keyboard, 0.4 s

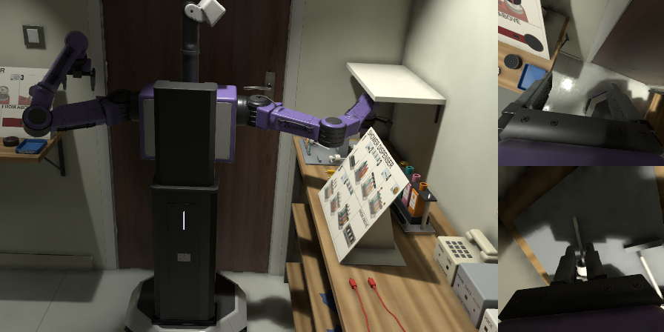R 534 780 1988, 16 95 28, -23 31 -92, 20. L -638 576 1956, -15 90 41, 97 7 22, 94. Base. Camera 828, 2 41 91, 100 -5 0

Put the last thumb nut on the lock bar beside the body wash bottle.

R> d2 f10 w3
